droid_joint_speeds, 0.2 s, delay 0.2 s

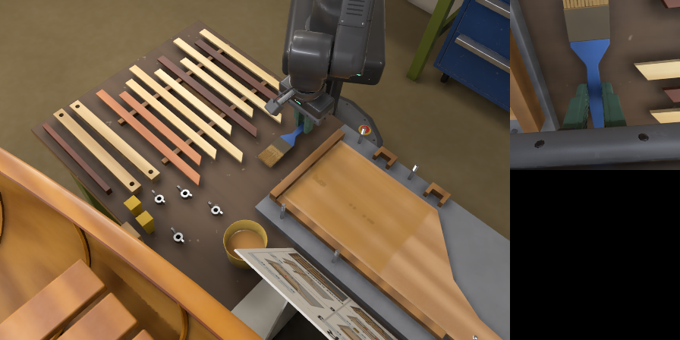R joints 1 33 111 5 40 32, 403 -61 28, -7 6 -100, -60 -80 0, 15. Torso joints 447. Base. Camera 1040 -97 846, -52 -6 -85, -14 99 2

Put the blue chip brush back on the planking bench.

[-0.02, 0.09, 0.03, -0.02, -0.13, 0.03, 1.00, 0.000, 0.000, 0.000, 0.00]
